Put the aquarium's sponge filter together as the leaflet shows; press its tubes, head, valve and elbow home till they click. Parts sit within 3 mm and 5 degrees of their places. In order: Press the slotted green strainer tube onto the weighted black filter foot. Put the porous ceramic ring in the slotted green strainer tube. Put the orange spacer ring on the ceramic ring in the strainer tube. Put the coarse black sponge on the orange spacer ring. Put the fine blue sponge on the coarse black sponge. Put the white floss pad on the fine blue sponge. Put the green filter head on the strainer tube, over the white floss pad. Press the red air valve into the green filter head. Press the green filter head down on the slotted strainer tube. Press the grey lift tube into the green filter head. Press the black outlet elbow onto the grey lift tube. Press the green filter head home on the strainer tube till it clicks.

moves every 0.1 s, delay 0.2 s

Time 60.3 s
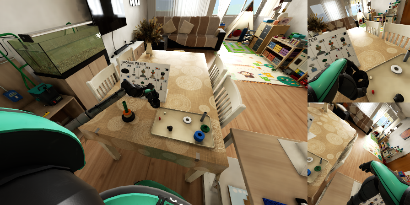C545 R621533291500600500539500592096t515488623i521606624m504606625r487607622l472604602e614505185 L495611364540591491470503405032t515485624i515421625m506455563r490457556l478458551e404578288 E523542

L446483502500493500500
L446484502499492500500
L447485502499492500500e477479476
L451489501500493501500e485493474
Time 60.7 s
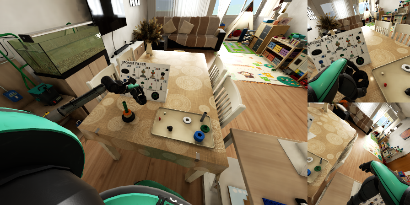C545 R621534291500600500539500592096t515488623i521606624m504606625r487607622l472604602e614505185 L474604365541591495480504402032t515485624i515421625m506455563r490457556l478458551e390566280 E523542

L456497501500494501500
L466505500
L475510500
L486510499
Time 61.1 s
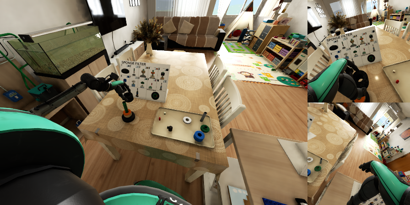C545 R621534291500600500539500592096t515488623i521606624m504606625r487607622l472604602e614505185 L457600366541591498488504401032t515485624i515421625m506455563r490457556l478458551e386565273 E523542

L493506500
hold
hold
hold
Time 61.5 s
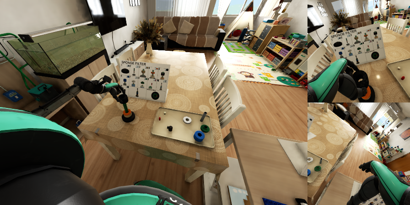C545 R621533291500600500539500592096t515488623i521606624m504606625r487607622l472604602e614505185 L450603366541591499489503401032t515485624i515421625m506455563r490457556l478458551e386567268 E523542

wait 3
L500501499499500499500
L499502498
L499505498
L500508499
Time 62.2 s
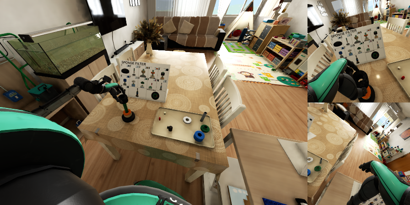C545 R621534291500600500539500592096t515488623i521606624m504606625r487607622l472604602e614505185 L450604365541591498489502401032t515485624i515421625m506455563r490457556l478458551e386567268 E523542

L500511499
L500513500
L500519500
L499525500
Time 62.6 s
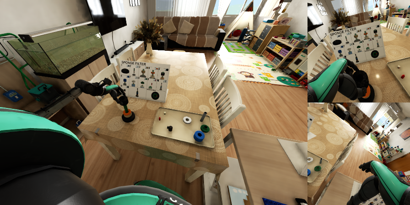C545 R621533291500600500539500592096t515488623i521606624m504606625r487607622l472604602e614505185 L450608365541591498489502401032t515485624i515421625m506455563r490457556l478458551e386568267 E523542

L499531499
L499533499
L500531499e504507499
L500527500e503505500
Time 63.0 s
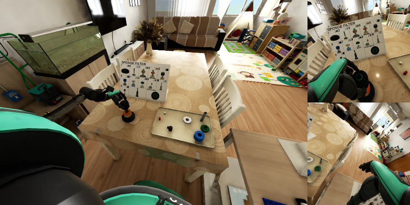C545 R621533291500600500539500592096t515488623i521606624m504606625r487607622l472604602e614505185 L450619365541591497489502401032t515485624i515421625m506455563r490457556l478458551e388571267 E523542

L500520500
L500513500
L500506500
hold
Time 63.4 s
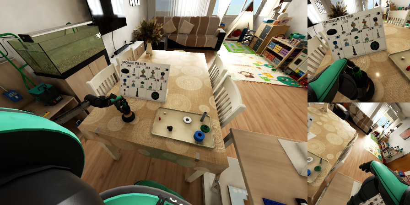C545 R621533291500600500539500592096t515488623i521606624m504606625r487607622l472604602e614505185 L450628365541591498489502401032t515485624i515421625m506455563r490457556l478458551e389573267 E523542

hold
Lt499490499i501510499
L500499500t500497500i501503500
Lt500501500i500499500
Li500499500
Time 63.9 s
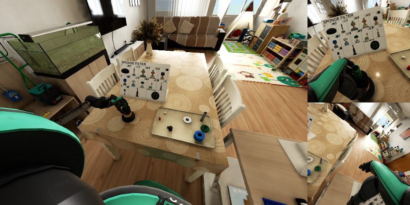C545 R621533291500600500539500592096t515488623i521606624m504606625r487607622l472604602e614505185 L450629365541591498489502401033t515486624i515421625m506455563r490457556l478458551e389573267 E523542

L500499500t500502500i499499500
Lt500502500i500498500
Lt500506500i500495500m500500502r500501501l500501501
Lt500509500i500492500m500501506r500501502l500500503
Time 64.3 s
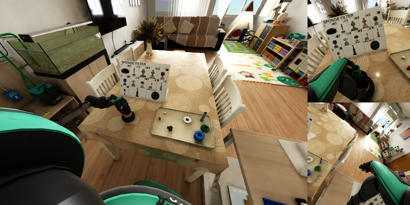C545 R621533291500600500539500592096t515488623i521606624m504606625r487607622l472604602e614505185 L450628365541591498489502401036t515488624i514418625m506455563r490457556l478458551e389573267 E523542

Lr500502506l500501504
Lm500500506r500501504l501502506
Lm500500506r500503504l501502504
L500495500r500502503l500500502
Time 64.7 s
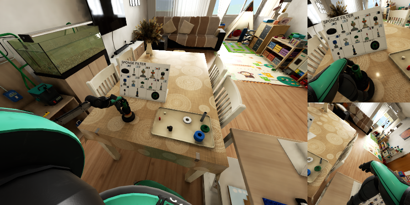C545 R621533291500600500539500592096t515488623i521606624m504606625r487607622l472604602e614505185 L450628365541591498489502401048t515497624i514410625m506456569r490459561l478459556e389573267 E523542

L499487500r500501503l500500502
L499473500m500500501
L500460501
L509455498r500499501l501501501
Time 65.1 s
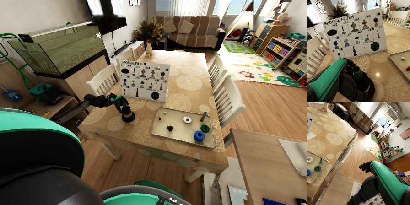C545 R621533291500600500539500592096t515488623i521606624m504606625r487607622l472604602e614505185 L449623365541591498490502401049t514497624i514410625m506456574r490461564l478460559e388571267 E523542

L523459492r500499501
L538472486r500499501
L548487483
L553500482500503500500
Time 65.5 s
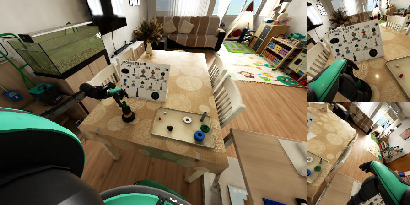C545 R621533291500600500539500592096t515488623i521606624m504606625r487607622l472604602e614505185 L457608362541591498490502401049t514497624i514410625m506456574r490460566l479461560e387569269 E523542

L554508481500508500500
L555511481500511500500
L554512482500511500500
L554513481500511500500
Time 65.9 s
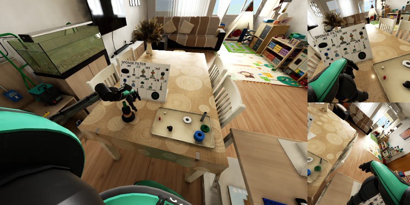C545 R621533291500600500539500592096t515488623i521606624m504606625r487607622l472604602e614505185 L479610355540591494481502402049t515497624i514410625m506456574r490460566l479461560e392572276 E523542

L555513480500510500500
L556513480500510500500
L557511482501510500500
L557511483501510501500
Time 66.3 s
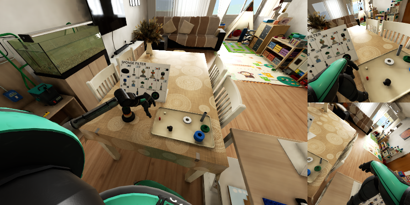C545 R621533291500600500539500592096t515488623i521606624m504606625r487607622l472604602e614505185 L501615347538592489467502406049t515497624i514410625m506456574r490460566l479461560e404583281 E523542

L555512482500509501500
L553512480500510500500
L553512479500510500500
L554512480501510500500
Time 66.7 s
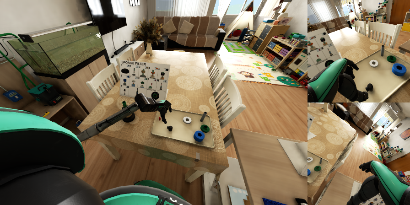C545 R621533291500600500539500592096t515488623i521606624m504606625r487607622l472604602e614505185 L523620339535592484454502411049t515497624i514410625m506456574r490460566l479461560e420591286 E523542

L554513480501511500500
L551515481501511500500
L546516483500509500500
L542517485500505500500
